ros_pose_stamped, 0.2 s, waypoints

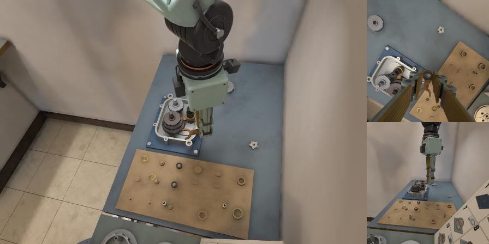R 556 -431 149, 0 0 -100, -90 -43 0, 26. Camera 213 -510 733, 50 20 -84, 23 -97 -10
pose: {position: {x: 0.5556, y: -0.4311, z: 0.1485}, orientation: {x: 0.847, y: -0.532, z: -0.001, w: 0.002}}
gripper: {position: 0.0260}

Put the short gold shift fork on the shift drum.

pose: {position: {x: 0.5704, y: -0.4206, z: 0.1515}, orientation: {x: 0.805, y: -0.594, z: -0.001, w: -0.003}}
gripper: {position: 0.0149}
